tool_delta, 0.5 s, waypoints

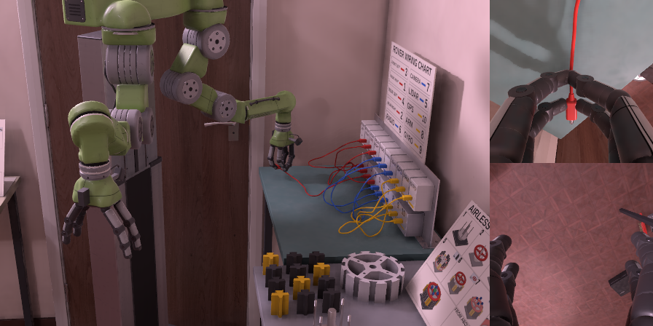R -291 621 1133, 0 100 0, 92 0 -38, 126, tips 18 -74 147, 18 74 147, -18 74 147, -18 -74 147. L 146 872 2186, -1 100 1, -72 0 -69, 0, tips 18 0 146, 18 -6 147, -18 -11 146, -18 12 145. Base. Camera 918, 0 37 93, 100 -1 0

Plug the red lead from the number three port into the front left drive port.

R500500500t500500500i500500500m500500500r500500500 L500458482501501567500t500470479i500542466m500540472r500461474 B500500500
